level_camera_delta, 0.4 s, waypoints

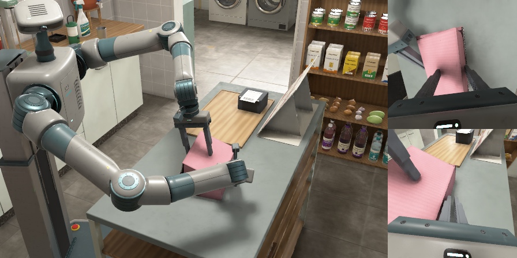R 134 952 1215, 6 63 77, 98 12 -17, 9. L 8 882 1265, 18 98 -6, -93 19 30, 77. Base. Camera 992, -1 52 85, 100 1 0

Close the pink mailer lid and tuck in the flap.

R500500500500500500501 L488517504506500518499 B500500500
